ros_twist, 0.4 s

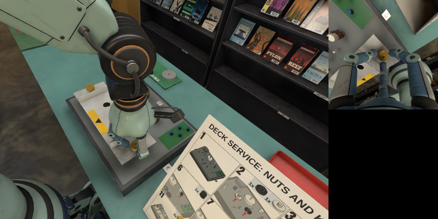R 258 -93 916, 0 0 -100, -97 -24 0, 32, tips 0 -24 146, 20 12 147, -21 11 147. Base. Camera 138 -286 1295, 49 45 -75, 72 -69 6

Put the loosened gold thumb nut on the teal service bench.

twist: {linear: {x: 0.000, y: 0.000, z: -0.009}, angular: {x: 0.00, y: 0.00, z: -0.03}}
gripper: {position: 0.032}
thumb: {thumb_x: 0.000, thumb_y: 0.000, thumb_z: 0.000}
index: {index_x: 0.000, index_y: 0.000, index_z: 0.000}
middle: {middle_x: 0.000, middle_y: 0.000, middle_z: 0.000}
cmd_vel: {linear: {x: 0.000, y: 0.000}, angular: {z: 0.000}}
